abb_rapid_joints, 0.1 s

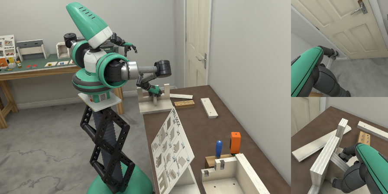R joints 84 18 -123 106 -153 73 -30, 433 15 82, 19 32 -93, 88 -48 1, 35, tips 14 22 124, 23 72 126, 7 72 125, -9 41 65, -22 39 60. L joints 25 99 -22 128 63 -52 52, 449 349 338, 17 1 -99, -98 -9 -17, 96, tips 15 13 123, 23 -106 124, 7 -106 126, -10 -40 66, -22 -39 60. Torso joints 398. Base. Camera -517 -1338 971, 47 74 -48, 82 -57 -8
T_ROB_R: MoveAbsJ [83.8,17.7,-122.9,105.8,-152.9,72.6,-29.8], vmax, fine, tool0;
T_ROB_R: g_MoveTo 35.0;
T_ROB_R: Set_thumb [14.4,21.7,124.2];
T_ROB_R: Set_index [23.4,71.6,125.6];
T_ROB_R: Set_middle [6.7,71.8,125.5];
T_ROB_R: Set_ring [-9.5,40.8,64.6];
T_ROB_R: Set_little [-21.7,38.8,59.7];
T_ROB_L: MoveAbsJ [24.5,99.4,-21.9,127.7,63.1,-52.4,52.1], vmax, fine, tool0;
T_ROB_L: g_MoveTo 96.0;
T_ROB_L: Set_thumb [15.4,12.7,122.9];
T_ROB_L: Set_index [23.5,-105.9,124.2];
T_ROB_L: Set_middle [6.6,-106.1,125.7];
T_ROB_L: Set_ring [-10.0,-40.0,66.0];
T_ROB_L: Set_little [-21.6,-38.6,59.8];
Set_torso [397.9];
Set_base [0.0,0.0,0.0];

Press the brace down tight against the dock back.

T_ROB_R: MoveAbsJ [82.4,17.0,-123.1,104.4,-153.6,71.5,-29.0], vmax, fine, tool0;
T_ROB_R: g_MoveTo 34.7;
T_ROB_R: Set_thumb [14.6,21.3,124.2];
T_ROB_R: Set_ring [-9.9,40.3,67.3];
T_ROB_R: Set_little [-21.3,39.3,59.3];
T_ROB_L: MoveAbsJ [24.4,99.1,-21.8,127.2,63.3,-52.3,51.7], vmax, fine, tool0;
T_ROB_L: Set_middle [6.6,-105.4,125.7];
T_ROB_L: Set_ring [-10.1,-40.0,65.8];
T_ROB_L: Set_little [-21.2,-39.1,59.4];
Set_base [0.0,-0.1,0.0];
